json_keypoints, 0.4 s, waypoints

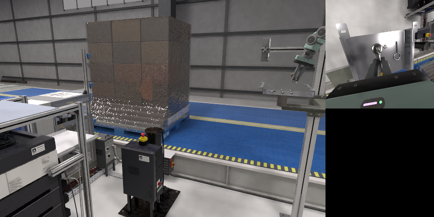R 763 201 1503, 12 28 -95, 21 93 30, 15. Base. Camera -818 838 1661, 96 16 -24, 16 -99 0
{"arm": {"points": [748.4, 167.6, 1617.3, 759.3, 184.5, 1497.7, 766.7, 217.2, 1508.2]}, "base": [0.0, 0.0, 0.000]}

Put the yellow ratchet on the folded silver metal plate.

{"arm": {"points": [740.0, 147.4, 1593.5, 746.0, 169.5, 1475.3, 751.1, 188.1, 1480.8]}}
